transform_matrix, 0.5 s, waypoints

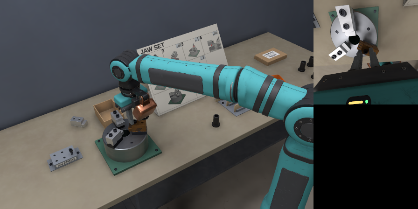R 579 89 149, 0 0 -100, -18 -98 0, 21. Camera -68 611 858, 56 -55 -62, -74 -67 -7
matrix: 0.984 -0.177 0.002 0.579 -0.177 -0.984 0.003 0.089 0.001 -0.003 -1.000 0.149; gripper: 0.021

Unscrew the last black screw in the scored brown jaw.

matrix: 0.880 -0.475 0.000 0.579 -0.475 -0.880 0.001 0.090 -0.001 -0.001 -1.000 0.149; gripper: 0.019
